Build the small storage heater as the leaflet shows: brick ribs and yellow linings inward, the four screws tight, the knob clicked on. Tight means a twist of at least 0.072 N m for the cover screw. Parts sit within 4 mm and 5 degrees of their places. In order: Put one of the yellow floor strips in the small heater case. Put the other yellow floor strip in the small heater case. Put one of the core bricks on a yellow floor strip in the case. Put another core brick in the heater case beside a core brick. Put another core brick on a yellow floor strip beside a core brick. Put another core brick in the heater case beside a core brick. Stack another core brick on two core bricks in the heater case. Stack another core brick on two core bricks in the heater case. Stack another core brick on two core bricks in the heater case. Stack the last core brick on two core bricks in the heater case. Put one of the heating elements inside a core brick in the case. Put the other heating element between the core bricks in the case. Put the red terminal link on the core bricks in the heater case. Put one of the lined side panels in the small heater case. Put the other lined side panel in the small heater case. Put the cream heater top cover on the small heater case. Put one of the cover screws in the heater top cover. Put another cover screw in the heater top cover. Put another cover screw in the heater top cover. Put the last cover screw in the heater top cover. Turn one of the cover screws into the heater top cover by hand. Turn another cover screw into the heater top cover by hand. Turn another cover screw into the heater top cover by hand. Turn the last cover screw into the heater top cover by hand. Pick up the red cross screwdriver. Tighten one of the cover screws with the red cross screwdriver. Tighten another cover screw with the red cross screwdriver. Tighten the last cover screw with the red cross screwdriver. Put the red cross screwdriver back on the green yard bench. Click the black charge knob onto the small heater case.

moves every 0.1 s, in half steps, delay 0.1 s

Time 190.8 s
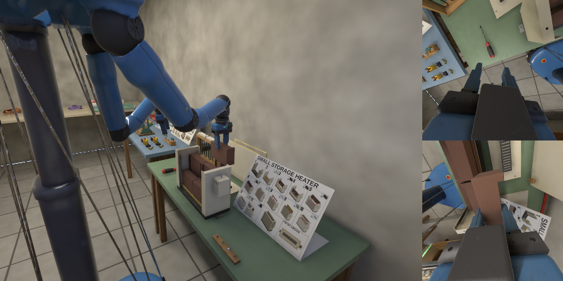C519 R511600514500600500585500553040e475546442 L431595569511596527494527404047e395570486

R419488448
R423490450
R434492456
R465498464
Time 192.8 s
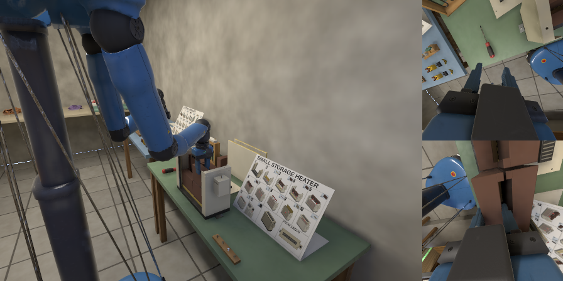C519 R490626495500600501584499554040e461563420 L431595569511596527494527404047e395570486

hold
hold
R495496495500502500514
R495496495500502500507
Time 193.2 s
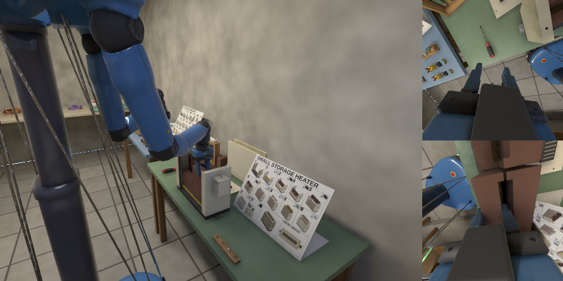C519 R490628495500600501584499553040e461563420 L431595569511596527494528404047e395570486

hold
hold
hold
hold
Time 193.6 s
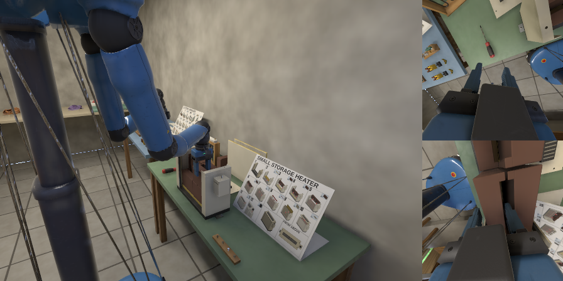C519 R489627495500600501585499553054e461563420 L431594569512596527494528404047e395570486

hold
hold
R500496500500500500504
R500496498
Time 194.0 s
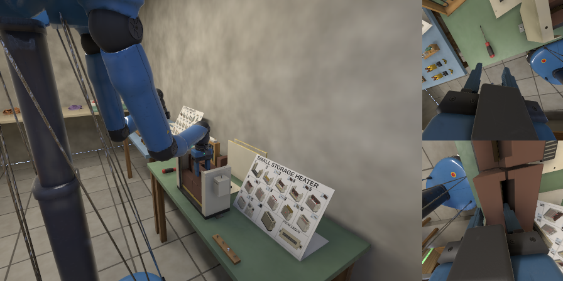C519 R489628495500600501585499553047e461563420 L431594569512596527494528404047e395570486

R500484498 L507498503500498498505
R500464500 L522504508498494498500
R500450500 L544512516493490497506
R500446500 L570518525489484496500
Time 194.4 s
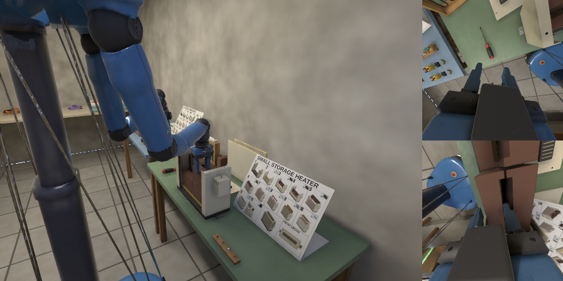C519 R489623495500600501585499553047e461563420 L434596570512596526498526403047e395570488

R502448500 L589522528487480496505
R504450499498502500500 L596522522485480497500
R526456487500508500500 L597518516485480499504
R559464466504518499500 L597514508487478498500
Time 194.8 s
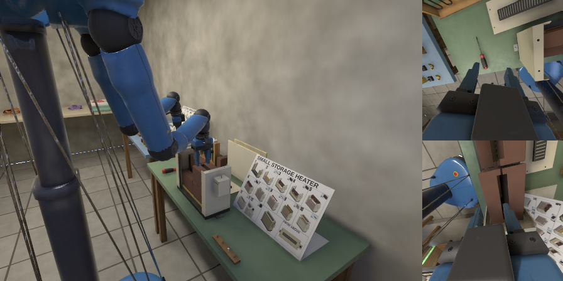C519 R490613495501600501586499552047e461563420 L454602576510598517512516402062e404567499

R582472450506524497500 L600508499488478500505
R591480442506526497500 L602504492488478502500
R589486436504526497500 L601502487488478502505
R585488433504526497500 L598500479488478502500
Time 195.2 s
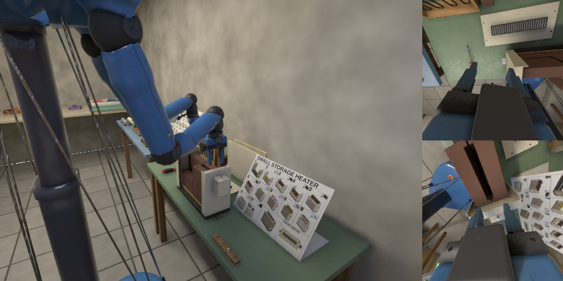C519 R506608485502600504593496538047e465564415 L473605576507599510527508404067e418560510

R578486430505528495500 L596496471491476504504
R573486425505528495500 L593492466491476506500
R570486419503528495500 L575490467493482505500
R567486414503528493500 L552490474496488503500
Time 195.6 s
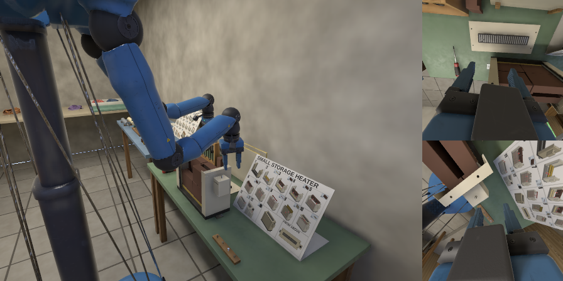C519 R526606467506600507599493515047e468566408 L497605569501600502545501411076e434551515

R560484411503528493500 L529492482498492502500
R554484410503526493500 L511492492
R549484407503528493500 L500494498500500498505
R545482404503528493500
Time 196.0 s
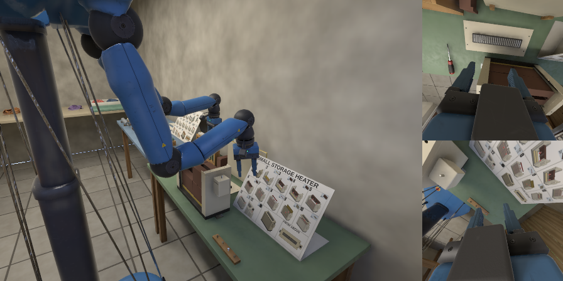C519 R539604447512599508599488493047e468567400 L503605565499600501550501413076e440546516

R538482401503528493500
R535484397503530493500
R529484395501530494500
R522482394501528494500 L502494500500500500497
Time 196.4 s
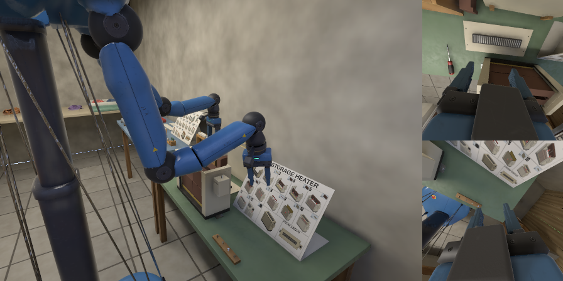C519 R547601424519598508594484471047e466568394 L503605565500600501549501413081e439547516

R514480393501528494500
R506480393500530492500
R500480394498530492500 L498496500
R496480395499530494500
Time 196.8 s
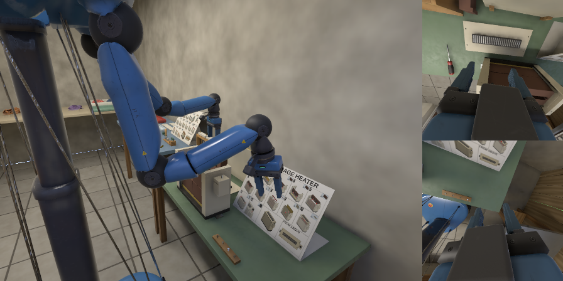C519 R549597400525597504584480450047e462569389 L503605565500600501549501413078e440547516

R493482410499526494500
R491486434499520496500
R495488462500512498500
R497492486
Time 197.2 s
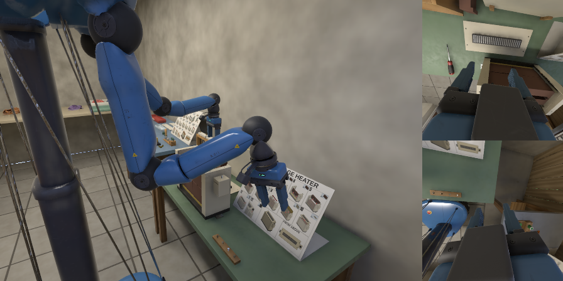C519 R548595383529596499574477436047e458570386 L503604565500600501549501413078e439547516

hold
hold
hold
hold
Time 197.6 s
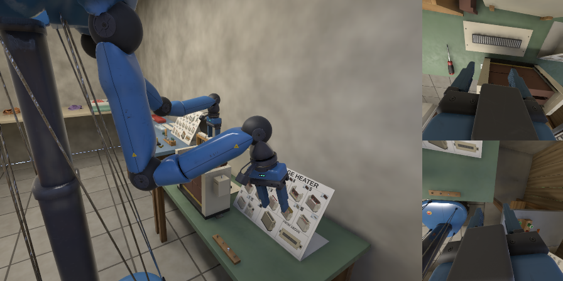C519 R548594382529596499573477436047e458570386 L503605565500600501549501413078e439547516

R500498502 L502496502
hold
hold
R500496500
hold
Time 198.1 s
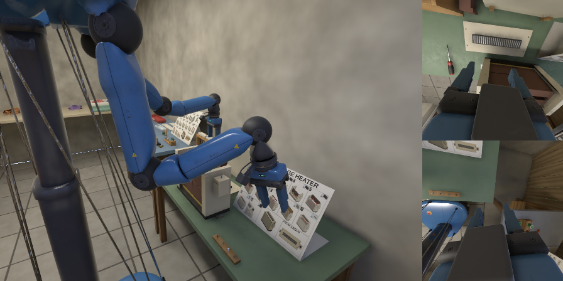C519 R548595383529596499573477436047e458570386 L503605566500600501549501413078e440546516

hold
B503502500
B508505500
B513509500
B518512500
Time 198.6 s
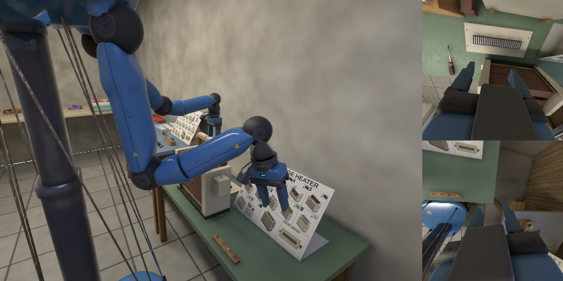C519 R549595384529596499573477436047e458570388 L504604567500600501549501413078e441546518

B523515500
B526518501
B529520501
B531521500
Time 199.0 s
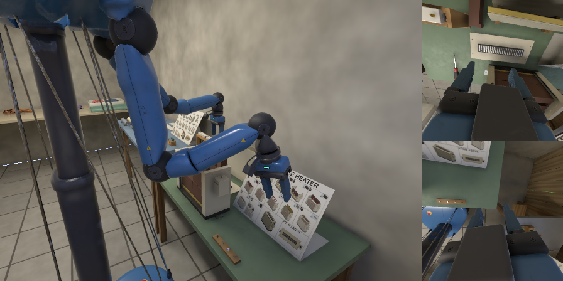C519 R554595397529596499573477436047e463570398 L509605580500600501550501413078e445546528

B532522500
B533522500
B533522500
B531521500
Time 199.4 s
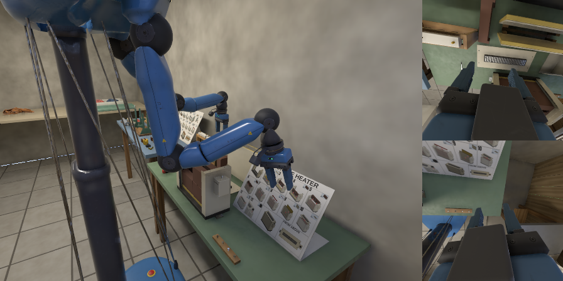C519 R561595413529596499573477436047e470570414 L516605596500600501550501413078e452546544

B528519501
B526517501
B522515500
B518512500
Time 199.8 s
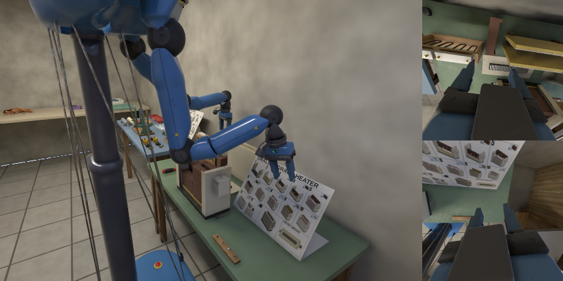C519 R568595427529596499573477436047e477570428 L522605610500600501550500413078e458546558

B513508500
B507505500
hold
hold
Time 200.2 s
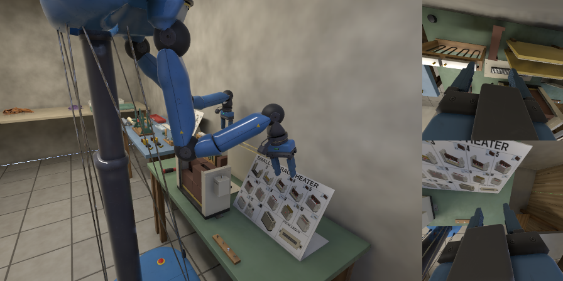C519 R570595432529596499573477436047e479570435 L525605615500600501550500413078e461546565

R497496496 L497494496
R500502498 L500500498
R500510502e500514500 L500510502e500514500
R500520502e500528500 L500524502e500528500
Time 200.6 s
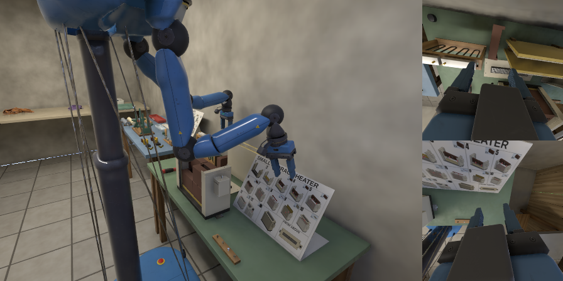C519 R569596431529596499573477436047e479570435 L524605614500600501550501413078e461546565

R500530502e500538500 L500534502e500538500
R500540500e498540500 L500538500e500540500
R500550498e496542501 L500546498e500540500
R500544498e498540500 L500542498e500540500
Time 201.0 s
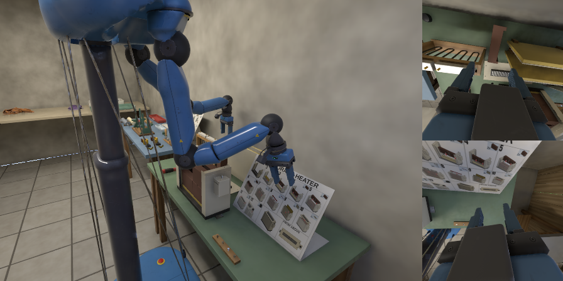C519 R570603432529596499573477436047e479577435 L524613615500600501550501413078e461554565

R498536500e500540500 L500536500e500540500
R500532500e500540500 L500534500e500540500
R500534500e500540500 L500536500e500540500
R500532500e500540500 L500534500e500540500
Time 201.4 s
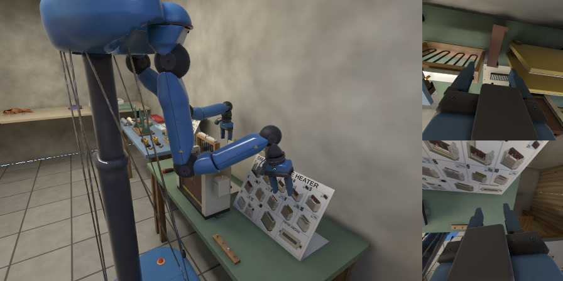C519 R570614432529596499573477436047e478586435 L524624615500600501550501413078e461563565

R500534500e500540500 L500534500e500540500
R500536500e500540500 L498534500e500540500
R500536500e500540500 L498536500e500540500
R500534500e500540500 L500536500e500540500
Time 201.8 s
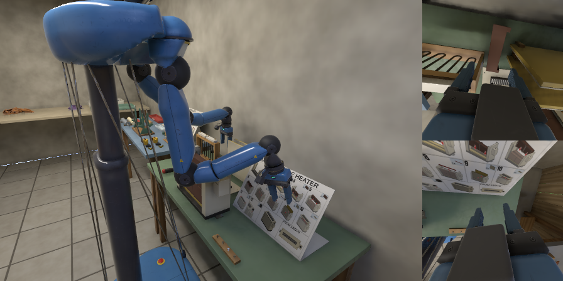C519 R570623432529596499573477436047e479595435 L524633615500600501550501413078e461572565

R500534500e500540500 L500534500e500540500
R500534500e500540500 L500532500e500540500
R498534500e500540500 L500534500e500540500
R498534500e500540500 L500536500e500540500
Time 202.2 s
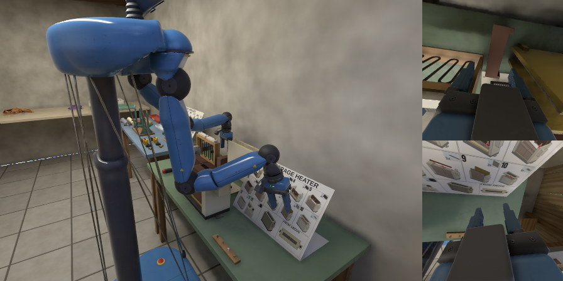C519 R570631432529596499573477436047e479604435 L524641615500600501550501413078e461580565

R500532500e502540500 L500532500e500540500
R500526500e504540499 L500524500e500540500
R500514498e504530499 L500514500e500530500
hold
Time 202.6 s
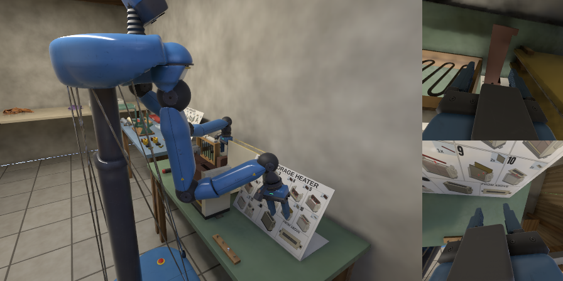C519 R570640432529596499573477436047e479613435 L524649615500600501550501413078e461589565

hold
hold
hold
hold
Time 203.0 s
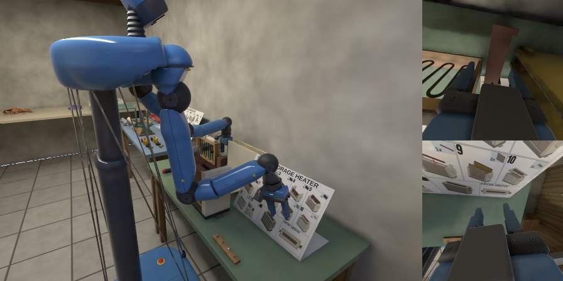C519 R570640432529596499573477436047e479615435 L524650615500600501550501413078e461591565

hold
hold
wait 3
L510504500498500500493
L521514502498500500492
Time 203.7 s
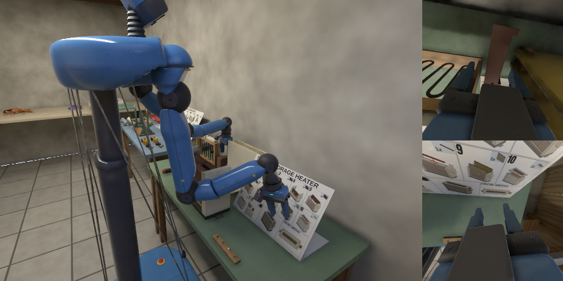C519 R570640432529596499573477436047e479615435 L524650615500600501550500413078e461591565

L519528502
L508538500
L500528500
L500512500
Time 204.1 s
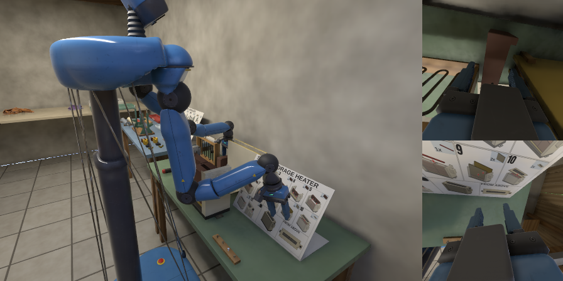C519 R570640432529596499573477436047e479615435 L528658615500600500550500413078e465587567

hold
L500496500
L500496500500502500460
L500496500500502500460
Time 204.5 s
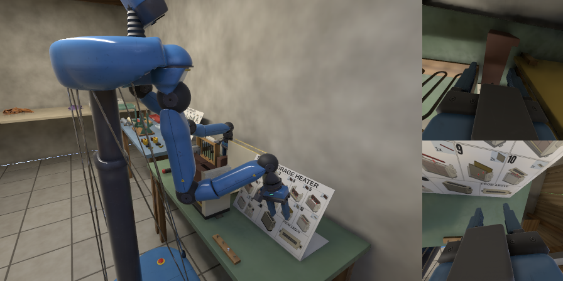C519 R570640432529596499573477436047e479615435 L528659615500600500550500413063e465587567

L498496500500500500460
L498496500500500500460
L498494498500500500490
L500488498500500500490
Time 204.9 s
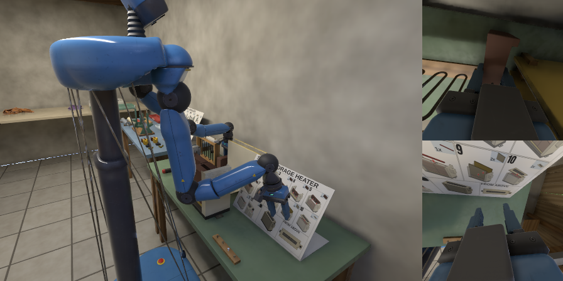C519 R570640432529596499573477436047e479615435 L528659615500600500549500413040e465587567

L500478498500500500490
L500460500
L500442502
L502440502
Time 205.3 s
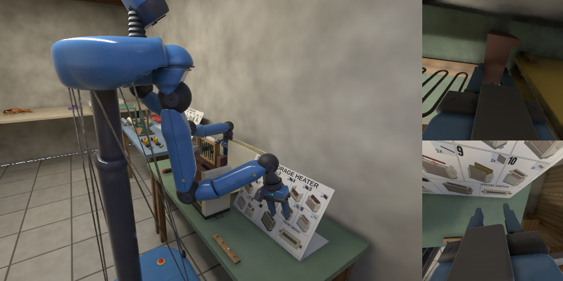C519 R570640432529596499573477436047e479615435 L527656615500600499549500413040e464588566

L500444498
R498496498 L500460498
hold
hold
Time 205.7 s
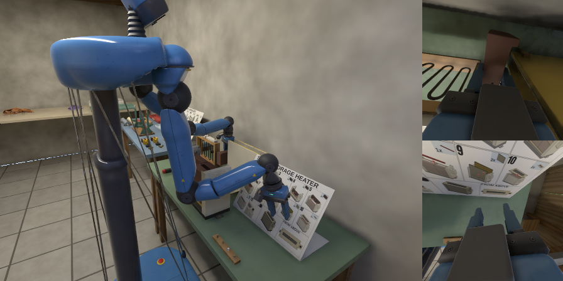C519 R570640432529596499573477436047e479615435 L527649615500600500549500413040e464588566

hold
L500482498
hold
L500480498
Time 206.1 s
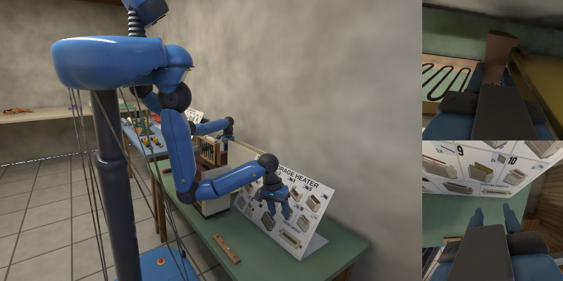C519 R570640432529596499573477436047e479615435 L528649615500600500549500413040e464588566

L499480496
hold
hold
hold
L500482498
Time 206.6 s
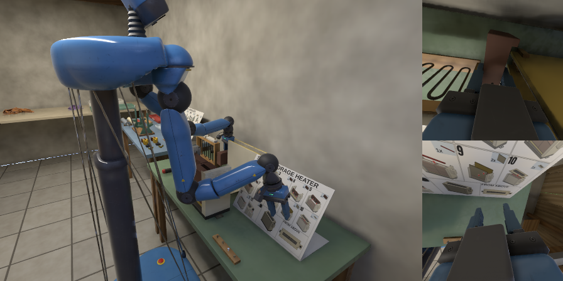C519 R570640432529596499573477436047e479615435 L528649615500600500549500413040e464588566

R498486498e500492500 L500474498e502488502
R498474498e500478500 L500462498e502476502
R499462496e500466500 L498452498e502464502
R497454496e500460500 L498442498e500458502
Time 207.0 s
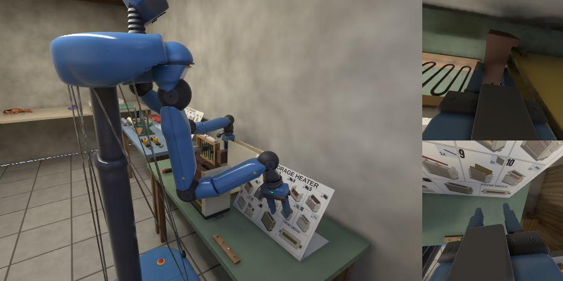C519 R570637432529596499573477436047e479613435 L528645615500600500549500413040e464586566

R497446496e502458500 L498434498e500456502
R497444496e504458499 L498432498e502456502
R498446498e504458499 L498436498e500458500
R498450498e502460500 L500442498e502458500
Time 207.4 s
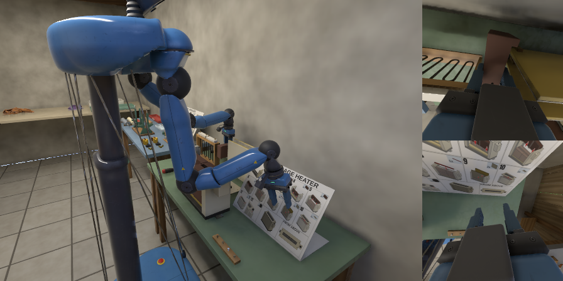C519 R570626432529596499573477436047e480603435 L528634615500600500549500413040e464577566

R499456496e500460500 L499448496e502458500
R499454496e500458500 L499442496e502458500
R498456498e500458500 L497444496e500458502
R498456498e498460500 L498444498e502458502
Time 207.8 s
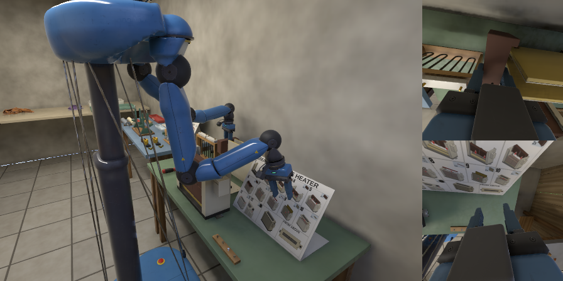C519 R570616432529596499573477436047e480594435 L528625615500600500549500413040e464567566

R497454496e500460500 L498444498e502458502
R497454496e500460500 L500444498e502458502
R497454496e500460500 L500444498e502458502
R497454496e500460500 L497444496e500458500
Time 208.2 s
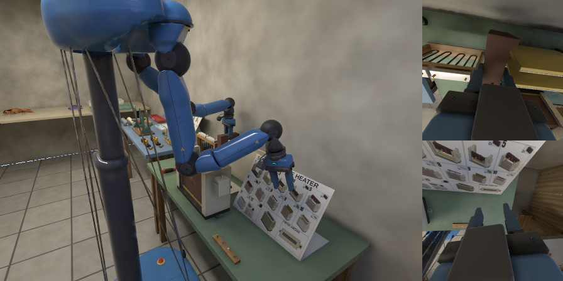C519 R570609432529596499573477436047e480585435 L528617615500600500549500413040e464558566

R497454496e500458500 L497442496e500458500
R498456498e500458500 L498442498e502456502
R498458498e498460500 L498446498e502456502
R497464496e496460501 L498454498e500458500
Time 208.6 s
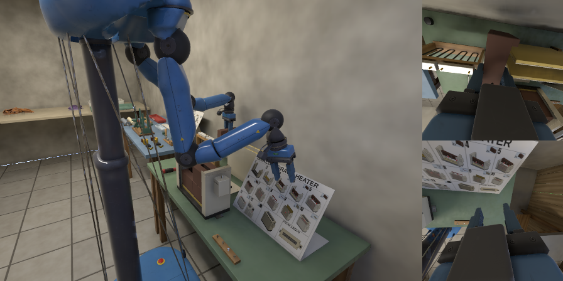C519 R570599432529596499573477436047e480576435 L528607615500600500549500413040e464549566

R497476496e496472501 L497466496e502470500
hold
hold
hold
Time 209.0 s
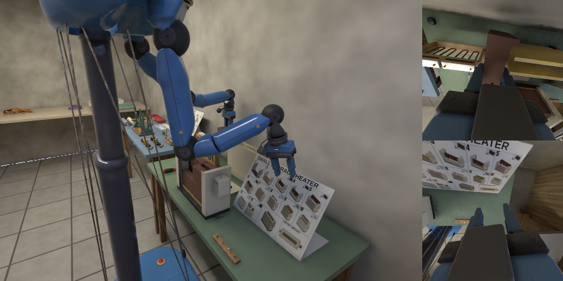C519 R570595432529596499573477436047e479570435 L528604615500600500549500413040e464543566

hold
hold
hold
B492500500
B480500500
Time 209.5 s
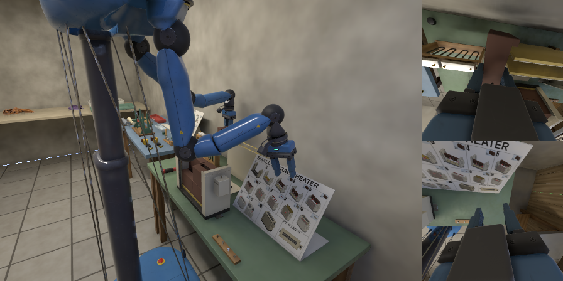C519 R570595432529596499573477436047e479570435 L528604615500600500549500413040e464543566

B467500501
B456500501
B447499501
B442499501
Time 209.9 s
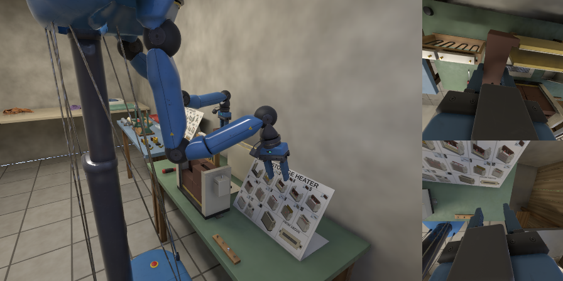C519 R560596426528596498574477436047e468570428 L517605609499600500549500413040e453543559

B439499501
B440500501
B444499501
B450499501
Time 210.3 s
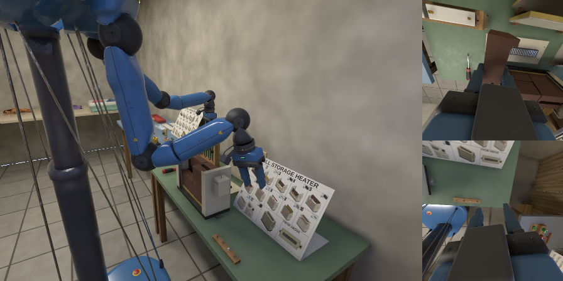C519 R536595411529596499574477436047e446570414 L493603594500600500550500413040e430543545

B459500501
B470500501
B483500500
hold
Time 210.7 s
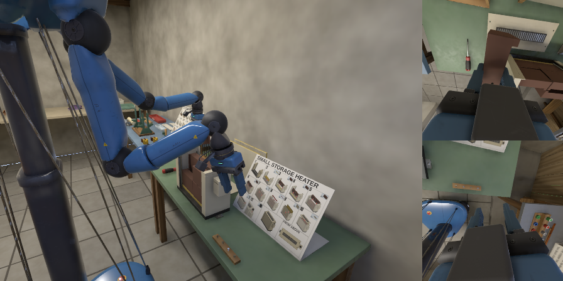C519 R520595401529596499574477437047e430570404 L476603584500600500550500413040e414543535

hold
hold
hold
hold
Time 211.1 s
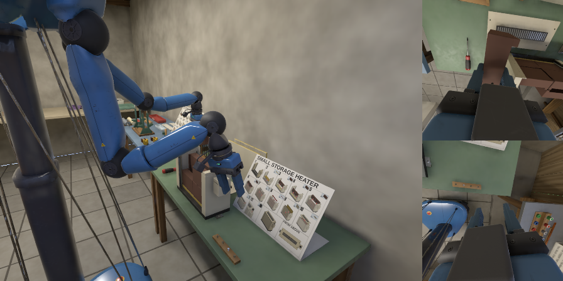C519 R520596401529596499574477437047e429570403 L477604584500600500550500413040e413543534

hold
hold
hold
hold
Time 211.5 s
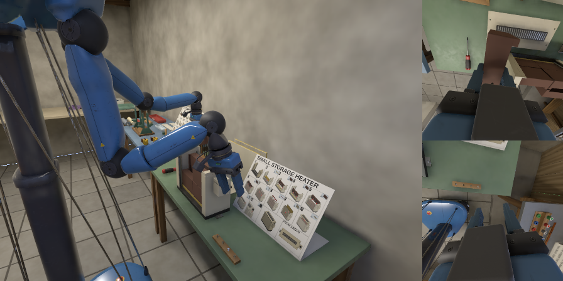C519 R519595400529596499574477437047e429570403 L476603583500600500550500413040e413543534

hold
R500498498 L505472493500492500500
L509450484500482500500
L519422474500470500500
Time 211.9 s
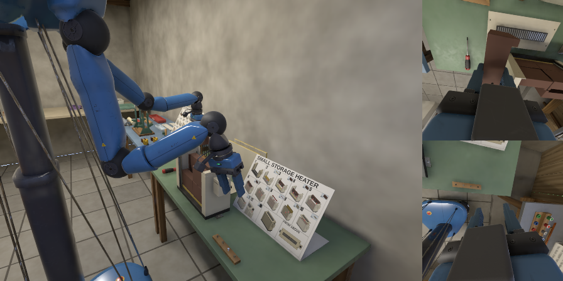C519 R520596401529596499574477437047e429570403 L477603583500600500552500415040e413543534

L530408464502456500500
L538418452502446498500
L540444445500440498500
L540474443500436500500
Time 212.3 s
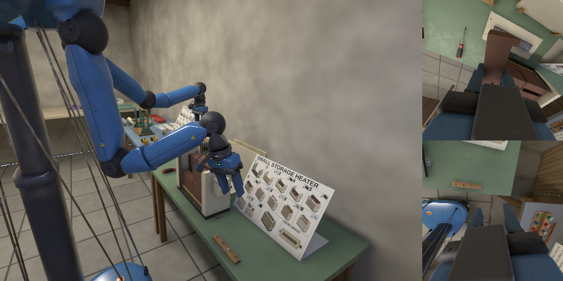C519 R520595401529596499574477437047e429570403 L483589576500600500577500436040e417541532

L538490446500434500500
L536502444500436500500
L536508442500436500500
L533516439500436498500
